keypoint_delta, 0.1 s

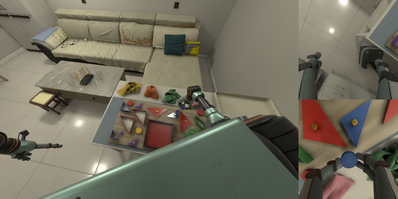R 309 777 445, -2 100 2, -76 -2 65, 33, tips 0 -25 145, 12 25 146, -12 25 147. L -573 605 69, 0 100 0, 94 0 34, 126, tips 0 75 145, 12 -74 147, -12 -74 147. Base. Head -20 56. Camera 1635, 0 83 56, 100 0 0

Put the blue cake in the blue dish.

R485500503486499509510500490t500509497i500492498m500493498 L499500500501500501501501501 B500500500
